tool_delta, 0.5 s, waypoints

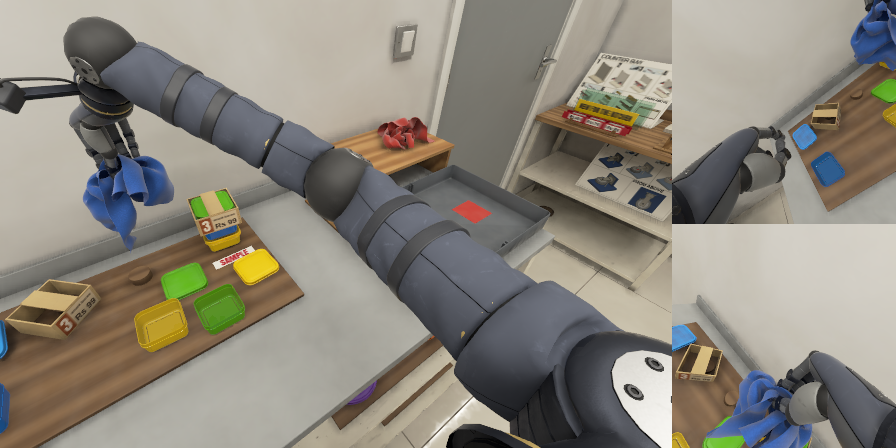R -371 268 459, -7 100 4, -80 -8 59, 0, tips 17 38 125, 23 55 127, 1 51 126, -12 47 122, -27 49 109. L -544 286 122, 2 100 -2, 58 -3 -81, 0, tips 33 -78 95, 28 -110 122, 5 -40 64, -10 -37 59, -22 -38 55. Base. Head -34 40. Camera 562, 0 64 77, 100 0 0

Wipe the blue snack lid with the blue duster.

R501500499500500500501t503540477i495470485m504487493r500500500l500500500 L499500500500500500500t500500500i500500500m500500501r500500500l500500500 B500500544
